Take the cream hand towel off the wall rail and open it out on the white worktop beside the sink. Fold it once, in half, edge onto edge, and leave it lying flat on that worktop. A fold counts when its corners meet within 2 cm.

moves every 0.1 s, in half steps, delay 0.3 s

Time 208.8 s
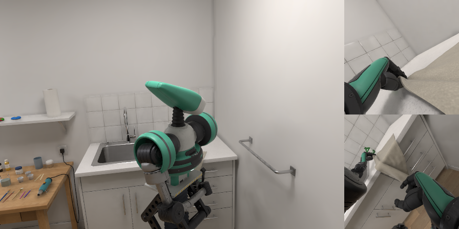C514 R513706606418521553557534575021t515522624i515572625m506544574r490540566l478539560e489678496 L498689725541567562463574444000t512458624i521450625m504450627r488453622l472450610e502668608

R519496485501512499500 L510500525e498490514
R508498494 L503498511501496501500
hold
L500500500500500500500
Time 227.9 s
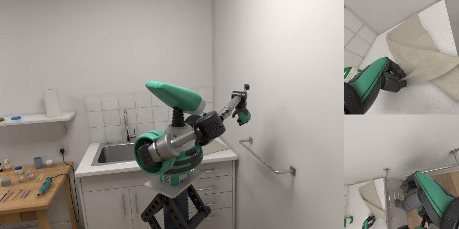C514 R590597588471554579579560488021t515522624i515572625m506544574r490540566l478539560e534573485 L505691704503600503428504431005t515464625i521445626m504444625r488446622l472441610e507669612

Lm500507499
L501504499t501482494i499511496m501505497l500504500
Lt503466486i498519492m501507495
Lt506454476i497525488m501510493
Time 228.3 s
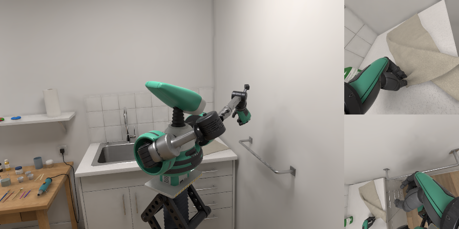C514 R590597588471554579579560488021t515522624i515572625m506544574r490540566l478539560e534573485 L505691704503600503428504431002t515464626i522447626m504447627r488452622l472447609e507669612

L500502500t506454474i497526487m501511493
hold
Lt506455474m502511494
hold
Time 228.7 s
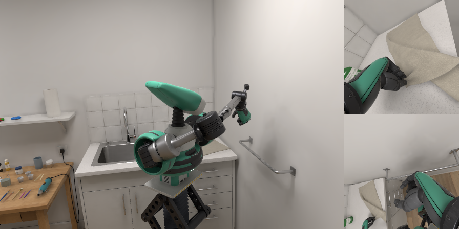C514 R589597588471554579579560488021t515522624i515572625m506544574r490540566l478539560e534573485 L505691703503600503428504431000t515463625i521448626m503450625r488453622l472451609e507669612

hold
Lt506454474
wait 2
L499498501i496528486
L499488504
L495472509
